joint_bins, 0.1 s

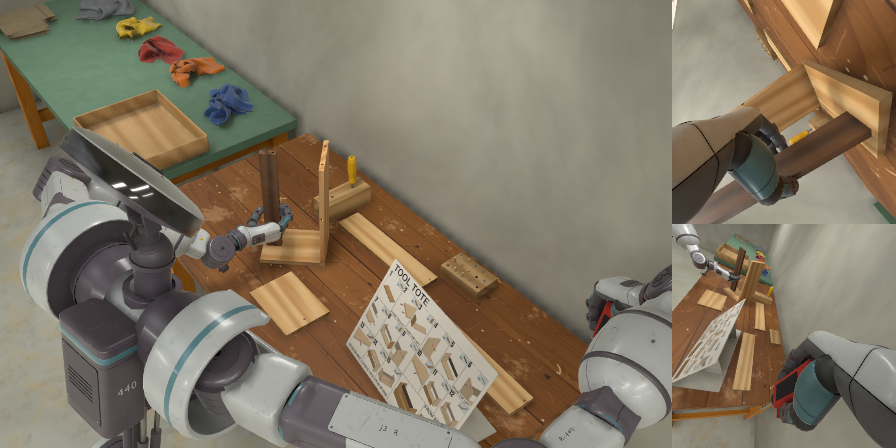R joints 114 80 -93 80 119 -75 -52, 636 -615 454, -1 -1 -100, 64 77 -1, 34, tips 8 29 151, 30 80 153, 7 88 154. L joints 66 66 -98 106 -54 -57 40, 702 414 164, 81 59 -1, -59 81 3, 43, tips 24 -27 153, 31 -90 155, 7 -91 154. Torso joints 541. Base. Camera -353 -793 1500, 56 50 -66, 66 -75 -1

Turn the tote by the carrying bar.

128 128 128 128 128 128 128 42 128 128 128 128 128 128 128 128 128 128 128 128 128 127 128 129 60 128 128 128 128 128 128 128 128 128 128 128 128 128
